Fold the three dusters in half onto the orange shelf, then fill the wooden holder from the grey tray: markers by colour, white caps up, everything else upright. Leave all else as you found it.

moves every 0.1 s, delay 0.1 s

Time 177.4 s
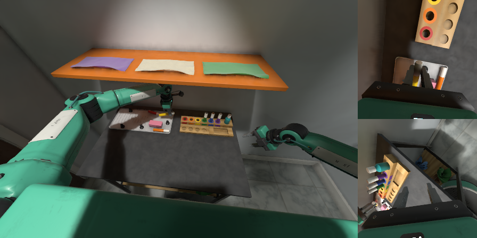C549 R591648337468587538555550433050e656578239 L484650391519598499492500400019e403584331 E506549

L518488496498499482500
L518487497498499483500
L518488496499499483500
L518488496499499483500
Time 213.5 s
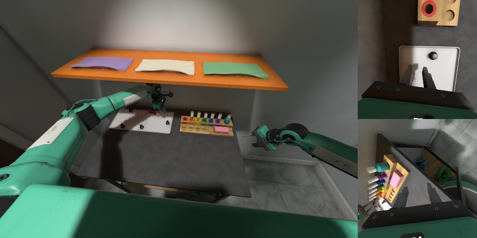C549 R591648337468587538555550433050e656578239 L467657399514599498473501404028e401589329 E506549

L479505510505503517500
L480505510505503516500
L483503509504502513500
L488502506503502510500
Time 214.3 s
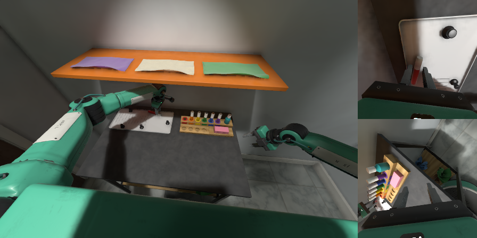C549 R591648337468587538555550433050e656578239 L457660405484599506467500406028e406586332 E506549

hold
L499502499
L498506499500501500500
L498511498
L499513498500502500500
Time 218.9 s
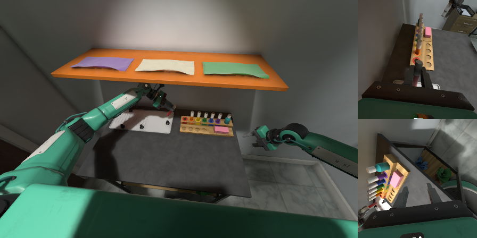C549 R591648337468587538555550433050e656578239 L490636389581558491488502401019e391605318 E506549

L518494496498496483500
L518495496498496483500
L517495496499496483500
L517495497499496483500
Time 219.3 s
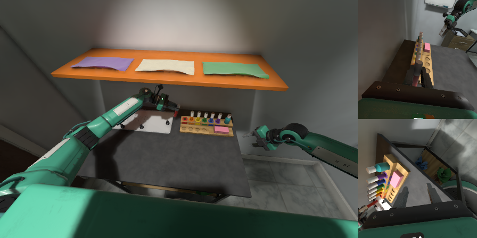C549 R591648337468587538555550433050e656578239 L497634388593537494493501400019e394614313 E506549

L516496497498496484500
L514498497498497487500
L513501497499497491500
L512505498
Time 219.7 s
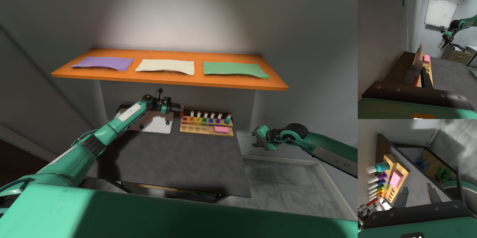C549 R591648337468587538555550433050e656578239 L504634387598519498498500400019e399622309 E506549

L511507498
L508507499
L505505499
L502502499
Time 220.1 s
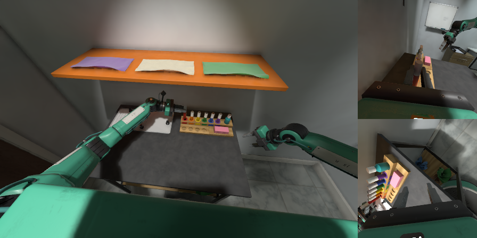C549 R591648337468587538555550433050e656578239 L508637387598518499499500400019e403624309 E506549

hold
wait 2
L499500499
L499502500
L499504500
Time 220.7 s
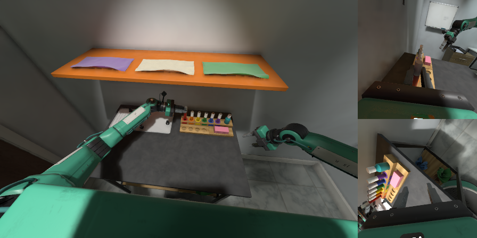C549 R591648337468587538555550433050e656578239 L508637387598518499499500400019e403624309 E506549

L499504499500500499500
L499505499
L499505499
L499504499
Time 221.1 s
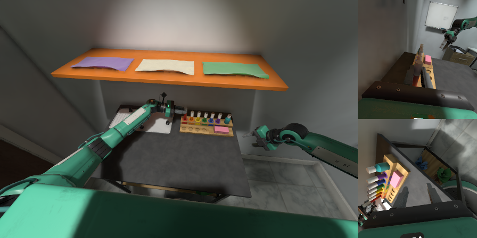C549 R591648337468587538555550433050e656578239 L508640387598517499499500400019e404625309 E506549

L499504499
L499504499
L499505499
L499505500
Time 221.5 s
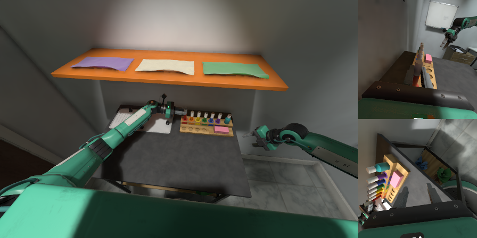C549 R591648337468587538555550433050e656578239 L508642387598517499499500400019e405626308 E506549

L499504500
L499504499
L499504499
L499505499
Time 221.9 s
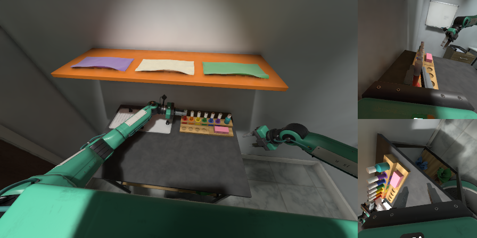C549 R591648337468587538555550433050e656578239 L508644387598517499499500400019e406626308 E506549

L499504499
L499505499
L499504499
L499504499
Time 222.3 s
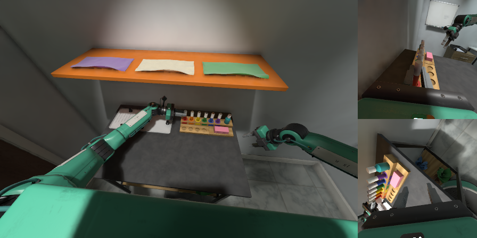C549 R591648337468587538555550433050e656578239 L508646387598517499499500400019e407627308 E506549

L499506498
L499499499
hold
hold
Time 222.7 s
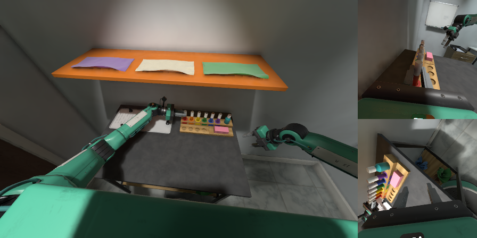C549 R591648337468587538555550433050e656578239 L508646388599517499499500400019e407627308 E506549

hold
hold
hold
L499499499500500500514
hold
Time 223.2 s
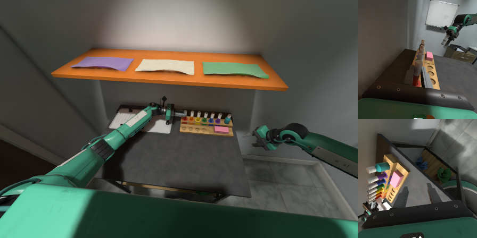C549 R591648337468587538555550433050e656578239 L508646387598517499499500400019e406627308 E506549

hold
hold
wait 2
L494498499
L488497498
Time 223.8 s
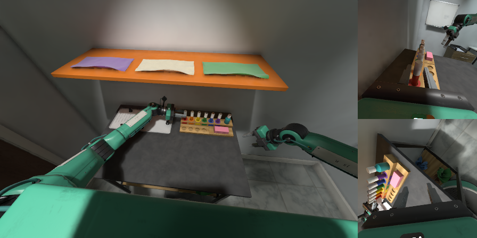C549 R591648337468587538555550433050e656578239 L507646387598517499499500400033e406627308 E506549

L481496498
L477495499
L477494499500498502500
L481496498499495504500
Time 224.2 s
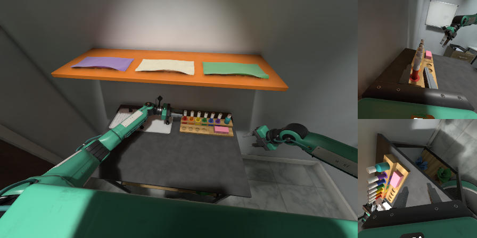C549 R591648337468587538555550433050e656578239 L499645387598519500500500400033e400626306 E506549

L485498498497491507500
L488500499496488510500
L489501500496487511500
L489501500496487511500
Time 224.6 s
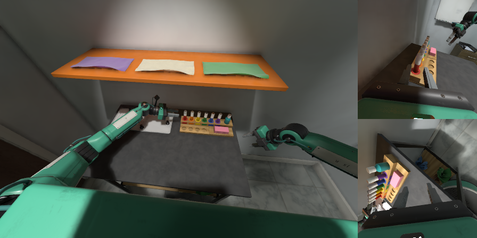C549 R591648337468587538555550433050e656578239 L494645387594531514516496401033e389622303 E506549

L489501499496487511500
L489500498497486511500
L490500498497486511500
L490500498496486510500
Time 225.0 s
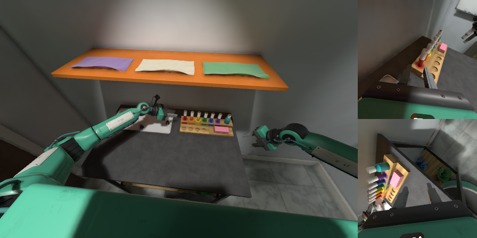C549 R591648337468587538555550433050e657578239 L490646387583547529536495407033e379612304 E506549

L490501498495487510500
L489502498495487511500
L489502499496486511500
L490502499496486511500
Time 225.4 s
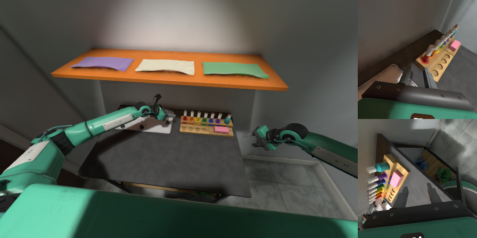C549 R591648337468587538555550433050e656578239 L486647386568561541553496416033e375605306 E506549

L491503498496486511500
L491502498496486510500
L491504498494485508500
L491504499492485506500
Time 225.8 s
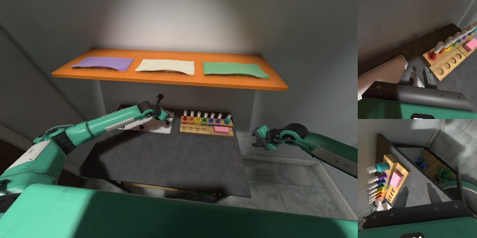C549 R591648337468587538555550433050e656578239 L482648386550572548570499428033e377606307 E506549

L493505499492485505500
L494505499492485504500e511501508
L494506498492485504500
L494505497492485504500
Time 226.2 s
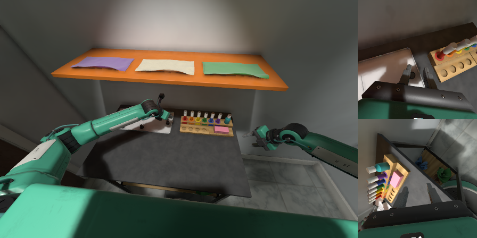C549 R591648337468587538555550433050e656578239 L479651386535580548584497445033e381607310 E506549

L495506497492485505500
L495506498491484505500
L496506498491484504500
L495507498492485504500
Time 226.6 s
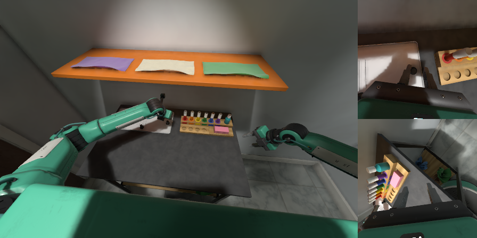C549 R591648337468587538555550433050e656578239 L478653385519588544594496466033e387608313 E506549

L495507497492485504500
L495506498492486505500
L496505498493488504500
L496504498495491503500
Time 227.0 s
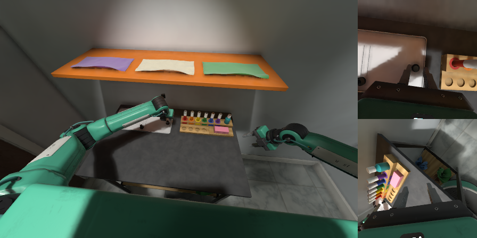C549 R591648337468587538555550433050e656578239 L476656384506593536599499485033e393609316 E506549

hold
hold
L499499499500500500500
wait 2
L500501500
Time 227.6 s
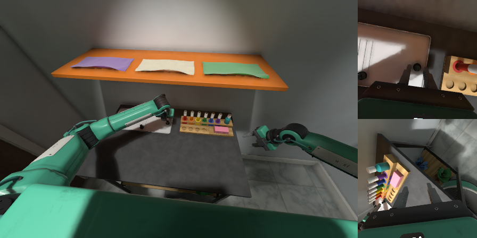C549 R591648337468587538555550433050e656578239 L475657384503594534599501489033e394609316 E506549

L500504500500500499503
L499508500
L499511500500499500495
L500512500
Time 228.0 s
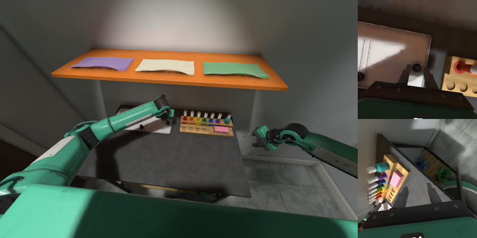C549 R591648337468587538555550433050e656578239 L476660385503594534599500490032e395611316 E506549

L500511500
L499508500
L499506500500500499500
hold
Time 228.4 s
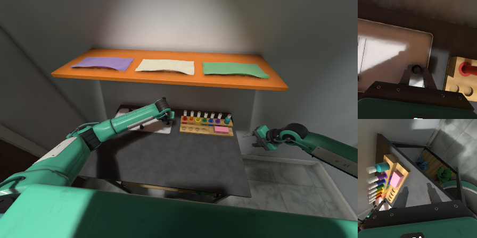C549 R591648337468587538555550433050e656578239 L476664385503594534600500490030e396612315 E506549

hold
L499499499500500500500
hold
L499499499500500500496
hold
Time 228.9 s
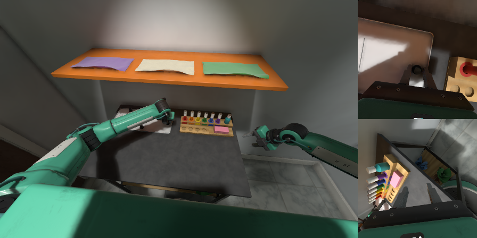C549 R591648337468587538555550433050e656578239 L476665385504594534600500490027e396612315 E506549

L499499499500500500496
hold
L499499499500500500496
hold
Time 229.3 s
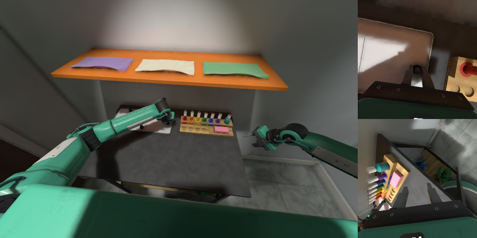C549 R591648337468587538555550433050e656578239 L476665385503594534600500490019e396612315 E506549

L499499500500500500496
hold
L499499499500500500496
hold
hold
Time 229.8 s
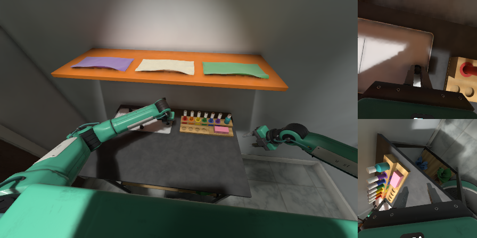C549 R591648337468587538555550433050e656578239 L476664385503594534600500490016e396612315 E506549

hold
L499494499
L499489499
L500482500
L502479499
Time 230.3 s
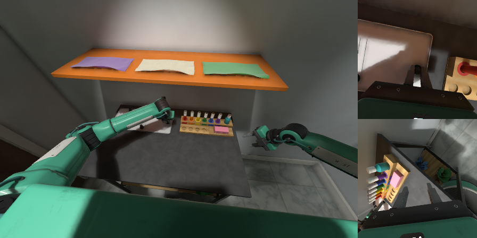C549 R591648337468587538555550433050e656578239 L476661385503594534600500490016e395611316 E506549

L514480495
L528484491
L540491488
L545496487
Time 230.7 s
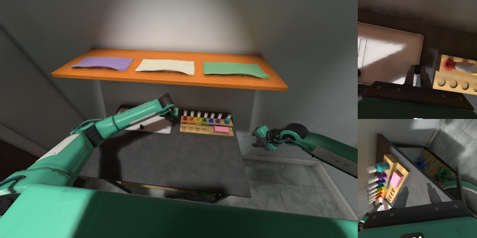C549 R591648337468587538555550433050e656578239 L486654382503594534600500490016e402610320 E506549

L548499486
L549498486
L548498486
L548498487
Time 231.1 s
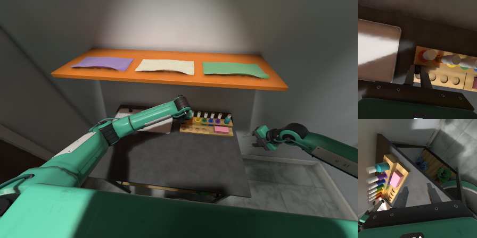C549 R591648337468587538555550433050e656578239 L506654377503594534600500490016e419612323 E506549

L548499487
L548500486
L547500486
L546499487
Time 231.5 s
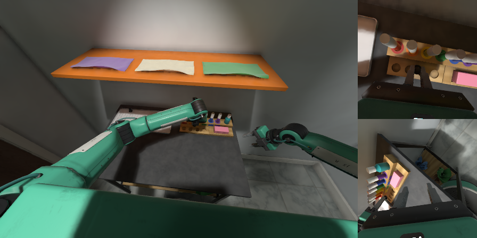C549 R591648337468587538555550433050e656578239 L527654372503594533600500490016e437612324 E506549

L536503489
L524507492
L511511496
L502511498
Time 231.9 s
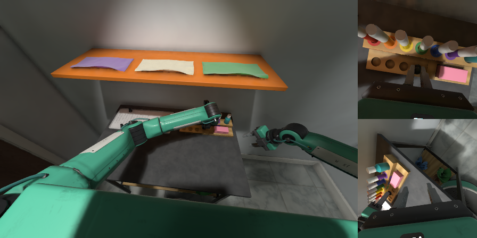C549 R591648337468587538555550433050e656578239 L538657369503594534600500490016e447612323 E506549

L498510499
L497507499
L498503499
L499500499
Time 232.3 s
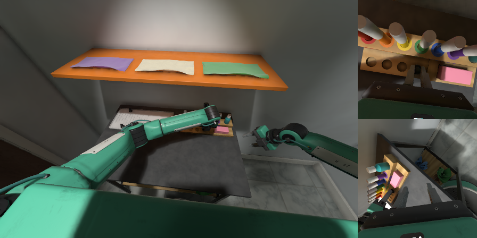C549 R591648337468587538555550433050e656578239 L538661369503594534600500490016e447614323 E506549

hold
hold
L499499499
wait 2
L499501498
L499502498
L499502498
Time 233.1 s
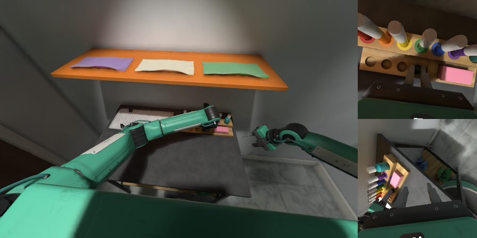C549 R591648337468587538555550433050e656578239 L538661368503594534600500490016e447614322 E506549

L499502499
L499502499
L499502499
L499501498
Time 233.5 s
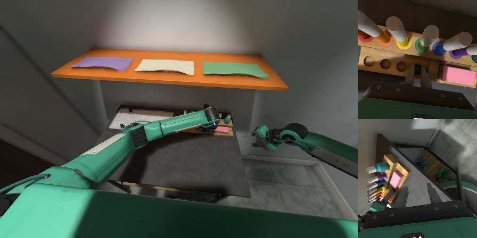C549 R591648337468587538555550433050e656578239 L538663368503594534600500490016e447614322 E506549

L499501499
L499501499
L499502499
L499502499
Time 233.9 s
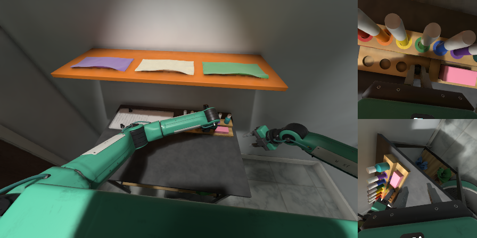C549 R591648337468587538555550433050e656578239 L538664368503594534600500490016e447615322 E506549

L499499499
hold
hold
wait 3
L499499499500500500515
